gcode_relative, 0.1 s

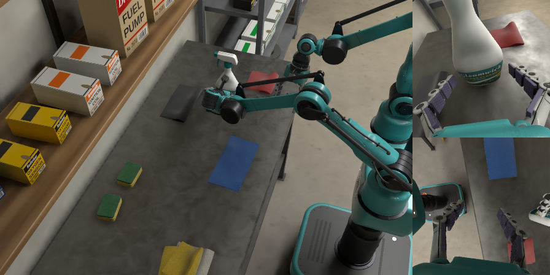R 455 -84 158, 13 32 -94, 93 -37 0, 81. L 726 -147 80, 4 -82 -58, -100 -5 0, 116. Camera 274 1207 1399, 25 -61 -75, -94 -35 -2

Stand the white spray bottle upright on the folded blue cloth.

T2 G91 G1 X0.8 Y-8.0 Z-3.0
